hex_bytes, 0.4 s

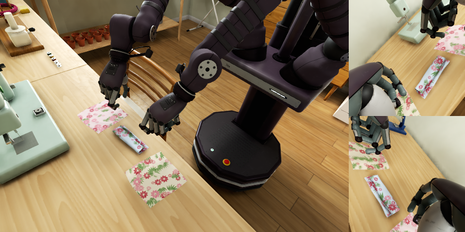R -155 485 520, 0 100 0, -27 0 -96, 23, tips 15 15 122, 15 70 123, 6 35 80, -9 32 70, -22 32 63. L -6 485 401, 0 100 0, 90 0 44, 23, tips 15 -14 122, 15 -70 123, 7 -35 80, -9 -32 70, -22 -32 63. Camera 1335, 5 72 69, 100 -7 0

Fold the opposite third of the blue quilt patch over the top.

done
